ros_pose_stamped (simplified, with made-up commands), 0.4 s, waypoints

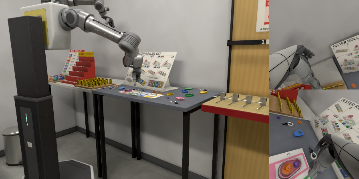R 507 -387 903, -3 5 -100, 89 46 0, 26, tips 15 21 122, 17 80 124, 7 47 80, -11 44 71. L 674 -41 1348, 0 0 -100, -100 0 0, 104, tips 9 10 133, 25 -112 135, 7 -113 135, -11 -113 131. Base. Camera -933 -1251 1196, 84 51 -19, 51 -86 -3
right_pose: {position: {x: 0.5070, y: -0.3872, z: 0.9027}, orientation: {x: -0.518, y: -0.855, z: -0.014, w: 0.027}}
right_gripper: {position: 0.0262}
right_thumb: {thumb_x: 0.0148, thumb_y: 0.0210, thumb_z: 0.1219}
right_index: {index_x: 0.0166, index_y: 0.0798, index_z: 0.1238}
right_middle: {middle_x: 0.0070, middle_y: 0.0469, middle_z: 0.0799}
right_ring: {ring_x: -0.0108, ring_y: 0.0438, ring_z: 0.0711}
left_pose: {position: {x: 0.6741, y: -0.0411, z: 1.3477}, orientation: {x: -0.707, y: 0.707, z: 0.001, w: 0.000}}
left_gripper: {position: 0.1037}
left_thumb: {thumb_x: 0.0088, thumb_y: 0.0099, thumb_z: 0.1331}
left_index: {index_x: 0.0249, index_y: -0.1125, index_z: 0.1348}
left_middle: {middle_x: 0.0065, middle_y: -0.1125, middle_z: 0.1353}
left_ring: {ring_x: -0.0114, ring_y: -0.1133, ring_z: 0.1313}
base: {forward: 0.0000, left: 0.0000, turn_left: 0.000}

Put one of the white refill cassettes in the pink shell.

right_pose: {position: {x: 0.5437, y: -0.3922, z: 0.8831}, orientation: {x: -0.517, y: -0.856, z: -0.007, w: 0.010}}
right_gripper: {position: 0.0263}
right_thumb: {thumb_x: 0.0148, thumb_y: 0.0208, thumb_z: 0.1219}
right_index: {index_x: 0.0162, index_y: 0.0798, index_z: 0.1237}
right_middle: {middle_x: 0.0070, middle_y: 0.0473, middle_z: 0.0800}
right_ring: {ring_x: -0.0108, ring_y: 0.0438, ring_z: 0.0712}
left_pose: {position: {x: 0.6739, y: -0.0411, z: 1.3477}, orientation: {x: -0.707, y: 0.707, z: 0.001, w: 0.000}}
